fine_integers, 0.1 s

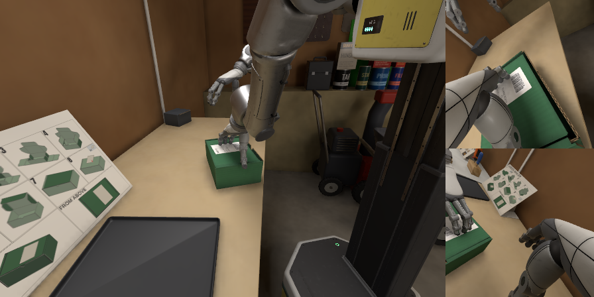R 479 -374 1043, 19 7 -98, 92 34 20, 104, tips 9 -10 133, 25 113 135, 6 112 135, -11 113 131. L 491 -105 918, 5 5 -100, -12 99 4, 104, tips 6 39 115, 23 -147 107, 3 -151 106, -18 -146 109. Camera 636 527 1263, -14 -89 -43, -98 17 -4
47860,-37430,104303,17251,24759,2542,10370,873,-1023,13298,2511,11257,13476,626,11234,13499,-1145,11348,13138,49096,-10538,91785,-1841,30871,675,10370,571,3925,11464,2325,-14729,10744,347,-15089,10613,-1758,-14649,10869

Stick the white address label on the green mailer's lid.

47849,-37462,104297,17255,24757,2547,10352,921,-1060,13291,2507,11190,13457,624,11251,13498,-1142,11375,13136,47875,-10544,91250,-1680,30963,1104,10313,576,3909,11463,2514,-14469,10990,440,-14823,10807,-1533,-14211,11219
